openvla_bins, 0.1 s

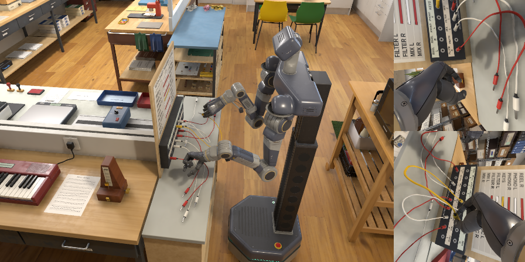R 51 -92 1781, -56 30 77, -60 49 -63, 3, tips 13 34 124, 16 58 125, 6 45 62, -10 43 56, -22 42 51. L -47 199 1515, -58 81 12, 57 50 -66, 13, tips 15 -27 124, 15 -67 125, 6 -44 74, -10 -40 66, -21 -39 60. Base. Camera 1222, -1 -79 -61

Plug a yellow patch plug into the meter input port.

122 138 112 128 122 124 1 128 128 128 128 127 128 128 128 128 128 128 128 128 128 128 127 139 124 128 116 120 33 128 128 128 128 128 128 128 128 128 128 128 128 128 128 128 128 128 128
